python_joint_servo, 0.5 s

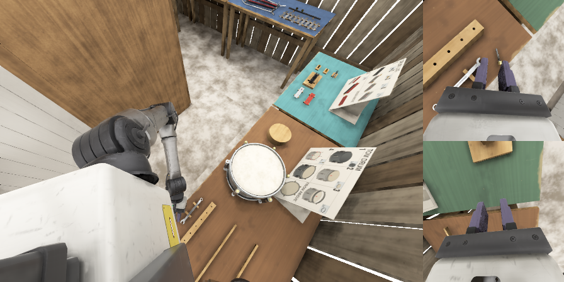R joints 26 1 -147 126 -147 95 -50, -151 -108 133, -28 -24 -93, -45 89 -9, 27. L joints 18 49 -108 119 -144 24 -39, 8 95 74, -33 -67 -67, -90 44 1, 24. Torso joints 759. Base. Head 70 64. Camera 181 58 867, 15 41 -90, 94 -35 0
right.servo_j([0.452, 0.018, -2.561, 2.204, -2.560, 1.656, -0.880])
right.gripper.move(0.027)
left.servo_j([0.318, 0.852, -1.886, 2.083, -2.522, 0.427, -0.678])
left.gripper.move(0.024)
torso.move(0.759)
base.move(0.000, 0.000, 0.000)
head.move(1.215, 1.120)

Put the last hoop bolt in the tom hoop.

right.servo_j([0.452, 0.018, -2.562, 2.203, -2.560, 1.656, -0.880])
left.servo_j([0.228, 0.888, -1.929, 1.949, -2.485, -0.047, -0.699])
